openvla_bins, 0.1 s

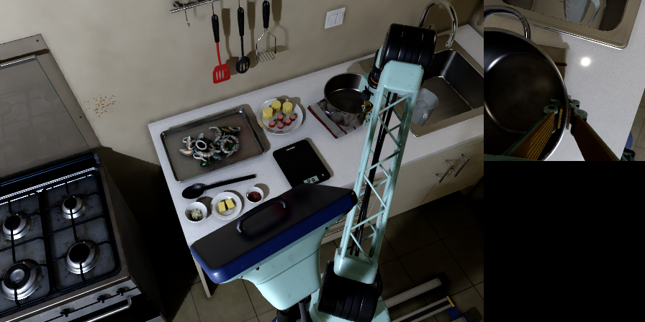R 537 -178 1799, 3 54 84, 48 73 -49, 4. Base. Camera 1537, -3 -55 -84

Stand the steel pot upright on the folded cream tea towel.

128 128 128 131 127 129 1 128 128 128
